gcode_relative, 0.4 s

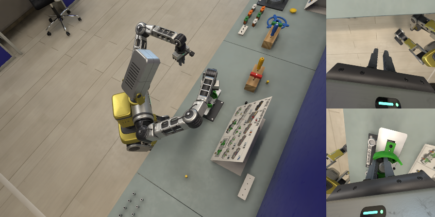R 494 -9 139, 1 2 -100, 95 -33 0, 19. L 375 241 198, -1 0 -100, -86 -51 0, 16. Base. Camera 210 -689 1316, -2 48 -88, 97 -19 -13

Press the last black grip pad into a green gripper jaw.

T1 G91 G1 X0.0 Y0.1 Z14.8
